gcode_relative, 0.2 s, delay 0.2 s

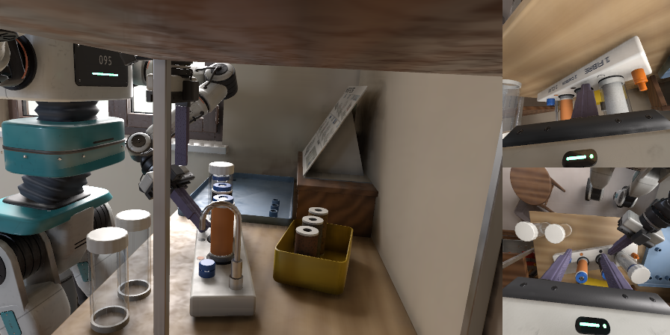R 394 -148 224, 0 0 -100, -4 100 0, 71. L 416 -32 57, 76 -24 -61, 30 95 -1, 0. Base. Camera 707 -806 381, -23 95 -21, 97 24 5

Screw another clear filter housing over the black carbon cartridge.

T1 G91 G1 X-5.5 Y-22.6 Z-0.4 A-0.1 B0.1 C7.8 S71.5
